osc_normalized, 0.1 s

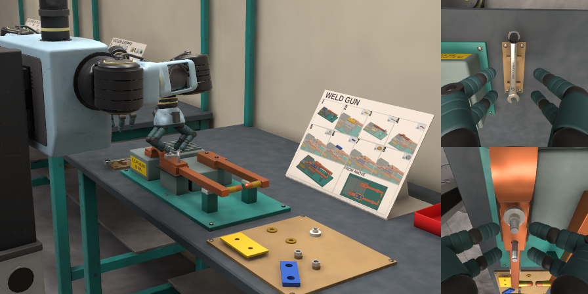R 434 114 107, -2 -17 -98, 99 -10 0, 31, tips 19 -24 109, 19 24 109, -19 24 109, -19 -24 109. L 449 425 130, 3 3 -100, 11 99 3, 49, tips 19 33 131, 19 -32 131, -19 -32 131, -19 33 131. Base. Camera -524 -1290 611, 60 75 -27, 78 -63 1

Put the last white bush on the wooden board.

[-0.001, -0.001, -0.018, 0.000, 0.000, 0.000, 0.60, 0.000, 0.016, 0.000, 0.000, -0.016, 0.000, 0.000, -0.016, 0.000, 0.000, 0.016, 0.000, 0.000, 0.000, 0.000, 0.000, 0.000, 0.000, 0.12, 0.000, 0.000, 0.000, 0.000, 0.000, 0.000, 0.000, 0.000, 0.000, 0.000, 0.000, 0.000, 0.000, 0.000, 0.000]
